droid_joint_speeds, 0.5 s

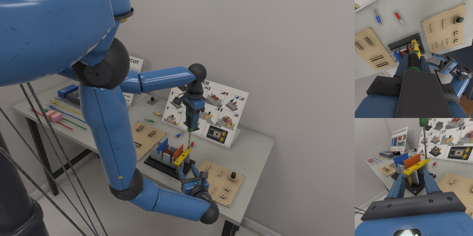R joints 52 -1 64 81 -96 61, 410 -280 89, 67 74 -8, 74 -67 0, 50. L joints -44 53 43 0 -96 13, 533 -225 238, -1 0 -100, -52 -86 0, 30. Torso joints 838. Base. Camera -264 -582 855, 73 39 -57, 50 -86 5

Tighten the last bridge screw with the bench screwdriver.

[0.00, 0.00, 0.00, 0.00, 0.00, 0.00, 0.47, -0.01, -0.01, 0.02, 0.00, 0.00, -1.99, 0.78, 0.000, 0.000, 0.000, 0.000]
